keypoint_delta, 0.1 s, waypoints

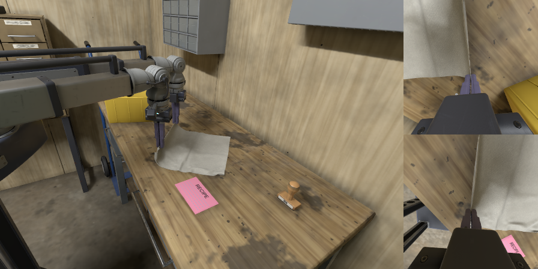R -124 406 634, 0 100 0, 99 0 -16, 2. L -91 406 830, 0 100 0, -99 0 16, 2. Camera 1356, 3 49 87, 100 -6 0

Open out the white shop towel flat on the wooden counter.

R500533499505500500496500501 L500533501505500499496500501
